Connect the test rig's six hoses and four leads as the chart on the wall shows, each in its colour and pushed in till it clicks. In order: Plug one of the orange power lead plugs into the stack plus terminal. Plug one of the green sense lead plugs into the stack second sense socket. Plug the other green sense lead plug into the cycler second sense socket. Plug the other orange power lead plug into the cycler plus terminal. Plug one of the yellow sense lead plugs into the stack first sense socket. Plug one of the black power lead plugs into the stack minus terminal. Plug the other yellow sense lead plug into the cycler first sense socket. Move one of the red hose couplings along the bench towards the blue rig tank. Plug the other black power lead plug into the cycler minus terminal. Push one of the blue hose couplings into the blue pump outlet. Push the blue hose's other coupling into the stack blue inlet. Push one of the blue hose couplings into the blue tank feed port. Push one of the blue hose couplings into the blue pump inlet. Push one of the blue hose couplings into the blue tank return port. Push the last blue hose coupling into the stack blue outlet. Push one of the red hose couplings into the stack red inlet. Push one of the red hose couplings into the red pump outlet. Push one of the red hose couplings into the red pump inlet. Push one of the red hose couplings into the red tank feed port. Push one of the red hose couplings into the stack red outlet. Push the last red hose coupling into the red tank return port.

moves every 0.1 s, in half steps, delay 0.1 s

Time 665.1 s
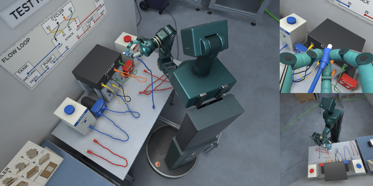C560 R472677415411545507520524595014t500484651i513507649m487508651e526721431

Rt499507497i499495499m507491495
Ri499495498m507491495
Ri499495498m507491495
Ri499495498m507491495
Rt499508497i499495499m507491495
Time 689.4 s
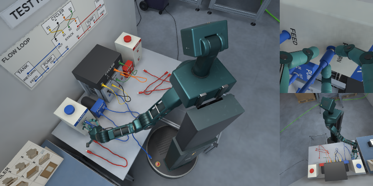C560 R394771346432530567501409541031t500477652i522513653m480512653e495744339

R500498504499500497500
R500498504
hold
hold
Rt500503500i497498500m503498500
Rt500505500i495497500m505497500
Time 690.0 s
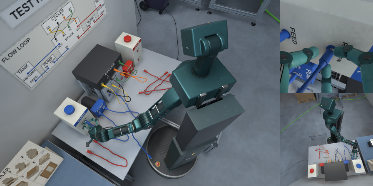C560 R394771346432531567500409542030t500477652i520512653m480511653e495744339

Rt500505500
Rt500505500i495497500m505497500
Rt500505500i495497500m505497500
Rt500505500i495497500m503498500
Rt500501500i498499499m503499499
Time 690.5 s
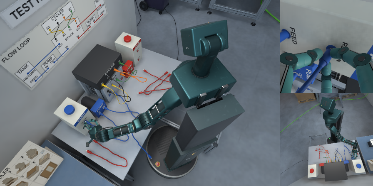C560 R394771346432531567500409542016t500484653i514508653m485508654e495744339

R499500502t500509495i488493492m513492492
Rt500516491i478488485m523487485
Rt500521488i473485481m528484480
Rm527485481
hold
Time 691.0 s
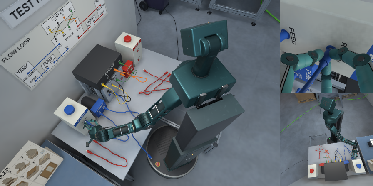C560 R394770346432530566500409542012t500486652i512507652m487507652e495744339

Rt500519489
hold
hold
hold
hold
